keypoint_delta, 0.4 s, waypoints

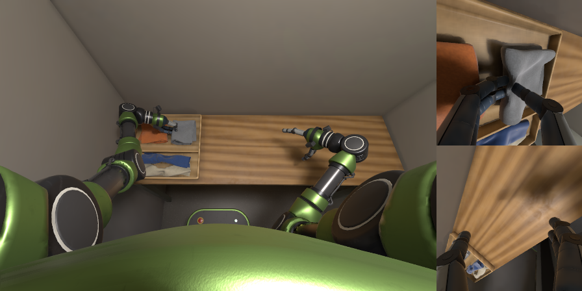R 339 746 340, -26 94 23, 63 35 -70, 126, tips 0 -76 145, 12 74 147, -12 74 147. L -234 868 476, 46 88 5, 89 -46 -3, 3, tips 0 11 143, 12 -9 145, -12 -10 145. Base. Head 0 66. Camera 918, 0 91 41, 100 0 0

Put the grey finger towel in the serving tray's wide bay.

R501500500499500500498501500t500500500i500500500m500499500 L499497498514495504462516503t500515502i500483502m500485502 B500499500 E500500
